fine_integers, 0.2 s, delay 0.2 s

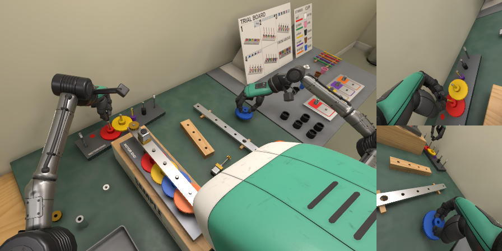R 499 -409 45, 3 3 -100, 80 60 4, 17, tips 14 33 124, 24 64 126, 7 66 125, -10 42 58, -21 41 53. L 714 69 114, 0 0 -100, -84 54 0, 9, tips 14 -32 124, 24 -55 125, 6 -57 125, -10 -43 56, -22 -41 51. Base. Camera 201 189 621, 48 -46 -75, -62 -78 8
49892,-40909,4513,13933,27986,631,1715,1440,3264,12415,2364,6375,12555,650,6583,12529,-966,4216,5783,-2137,4062,5296,71377,6925,11435,-15062,27532,-21,858,1436,-3228,12404,2377,-5495,12548,574,-5676,12475,-1029,-4302,5621,-2173,-4146,5098,0,0,0

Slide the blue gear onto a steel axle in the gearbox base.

50623,-40139,6554,13773,27998,684,213,1553,3836,12281,2291,5979,12456,649,6382,12474,-971,4230,5762,-2107,4060,5317,71377,6927,11426,-15062,27533,-20,0,1568,-4283,12103,2235,-4837,12296,556,-5199,12261,-1067,-4260,5578,-2130,-4143,5092,-13,0,1
